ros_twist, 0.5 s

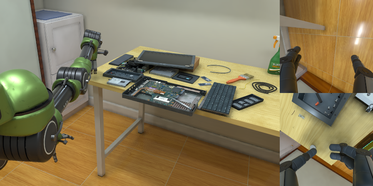R 808 145 776, 11 10 -99, -74 -66 -15, 30, tips 0 -32 137, 12 15 131, -12 15 130. L 604 222 358, 48 0 -88, -88 0 -48, 126, tips 0 75 145, 12 -74 147, -12 -74 147. Camera -245 -687 1314, 80 41 -45, 47 -88 3

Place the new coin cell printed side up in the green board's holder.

right_twist: {linear: {x: -0.005, y: 0.006, z: -0.006}, angular: {x: -0.03, y: 0.04, z: 0.00}}
right_gripper: {position: 0.033}
right_thumb: {thumb_x: 0.000, thumb_y: -0.004, thumb_z: 0.003}
right_index: {index_x: 0.000, index_y: 0.000, index_z: 0.000}
right_middle: {middle_x: 0.000, middle_y: 0.000, middle_z: 0.000}
left_twist: {linear: {x: 0.000, y: 0.000, z: 0.000}, angular: {x: 0.00, y: 0.00, z: 0.00}}
left_gripper: {position: 0.126}
left_thumb: {thumb_x: 0.000, thumb_y: 0.000, thumb_z: 0.000}
left_index: {index_x: 0.000, index_y: 0.000, index_z: 0.000}
left_middle: {middle_x: 0.000, middle_y: 0.000, middle_z: 0.000}
